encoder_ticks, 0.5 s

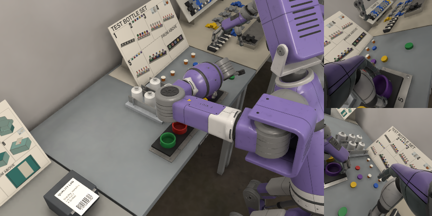R joints 88 91 -49 116 98 -63 -5, 449 -344 162, 0 0 -100, 87 50 0, 96, tips 15 -12 123, 24 105 124, 6 106 125, -10 40 66. L joints 110 7 -97 110 -136 73 -105, 419 -158 30, 0 -1 -100, -82 58 -1, 51, tips 14 -12 124, 24 -78 125, 7 -77 126, -11 -43 56. Torso joints 398. Base. Camera -17 792 922, 42 -58 -70, -81 -58 -1
3054,3081,1490,3366,3159,1336,1993,96,15,-12,123,24,105,124,6,106,125,-10,40,66,3305,2127,949,3296,497,2883,855,51,14,-12,124,24,-78,125,7,-77,126,-11,-43,56,398,0,0,2048

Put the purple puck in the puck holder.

3054,3081,1490,3366,3159,1336,1993,96,15,-12,123,24,105,124,5,106,125,-10,40,66,3313,2127,957,3301,509,2889,853,68,14,-2,124,24,-88,126,7,-89,126,-11,-41,60,398,0,0,2048
